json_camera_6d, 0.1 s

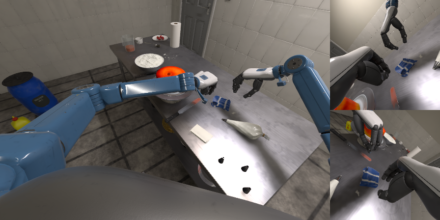R 471 -110 809, -7 60 80, -69 -60 40, 44, tips 21 32 177, 30 96 178, 6 100 178, -17 100 173, -39 105 155. L 265 -109 812, 27 34 90, -74 67 -4, 0, tips 21 -66 173, 32 -76 178, 5 -72 178, -18 -74 173, -39 -77 155. Camera 654, 0 -66 -75
{"right": {"position": [0.471, -0.110, 0.809], "rotation": [-0.723, 0.521, -0.454, -0.688, -0.605, 0.401], "gripper": 0.044, "thumb": [0.021, 0.032, 0.177], "index": [0.030, 0.096, 0.178], "middle": [0.006, 0.100, 0.178], "ring": [-0.017, 0.100, 0.173], "little": [-0.039, 0.105, 0.155]}, "left": {"position": [0.265, -0.109, 0.812], "rotation": [0.621, 0.653, -0.433, -0.737, 0.675, -0.040], "gripper": 0.000, "thumb": [0.021, -0.066, 0.173], "index": [0.032, -0.076, 0.178], "middle": [0.005, -0.072, 0.178], "ring": [-0.018, -0.074, 0.173], "little": [-0.039, -0.077, 0.155]}}

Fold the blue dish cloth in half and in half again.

{"right": {"position": [0.472, -0.107, 0.809], "rotation": [-0.750, 0.499, -0.435, -0.659, -0.627, 0.416], "gripper": 0.025, "thumb": [0.021, 0.042, 0.177], "index": [0.030, 0.085, 0.178], "middle": [0.006, 0.089, 0.178], "ring": [-0.017, 0.090, 0.173], "little": [-0.039, 0.095, 0.155]}, "left": {"position": [0.276, -0.105, 0.822], "rotation": [0.648, 0.643, -0.408, -0.699, 0.715, 0.016], "gripper": 0.000, "thumb": [0.020, -0.061, 0.173], "index": [0.031, -0.075, 0.178], "middle": [0.005, -0.072, 0.177], "ring": [-0.018, -0.074, 0.173], "little": [-0.039, -0.077, 0.155]}}
